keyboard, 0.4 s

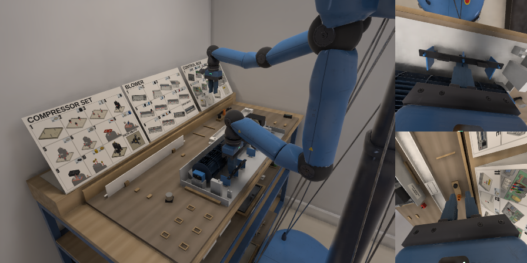R 84 460 1408, 1 100 0, -77 1 63, 22. L 131 611 837, 1 100 0, -57 0 -82, 2. Base. Camera 666, -1 46 89, 100 2 0

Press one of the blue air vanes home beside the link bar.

L> z19
